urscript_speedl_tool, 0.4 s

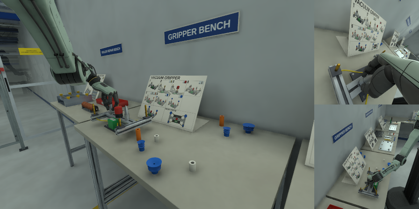R -295 240 895, 0 100 0, 97 0 -26, 18, tips 18 36 148, 31 72 150, 8 73 149, -13 52 67. Base. Camera 1193, -2 26 97, 100 7 0

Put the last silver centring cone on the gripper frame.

speedl(in_tool([0.002, -0.001, 0.001, -0.01, -0.02, -0.24]), a=5)
rq_move(208)
set_thumb([-0.006, -0.028, 0.006])
set_index([0.004, 0.013, 0.003])
set_middle([0.000, 0.014, 0.003])
set_ring([0.000, 0.000, 0.000])
set_base([0.000, 0.000, 0.000])
